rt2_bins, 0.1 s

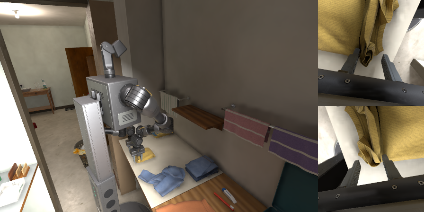R 206 55 32, 4 15 -99, 97 -24 0, 50. L 236 174 39, 0 0 -100, -97 24 0, 50. Base. Camera -330 -919 874, 60 73 -33, 76 -64 -5

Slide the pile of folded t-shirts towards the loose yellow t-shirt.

0 121 130 127 128 128 128 140 121 130 128 128 128 128 138 128 128 128
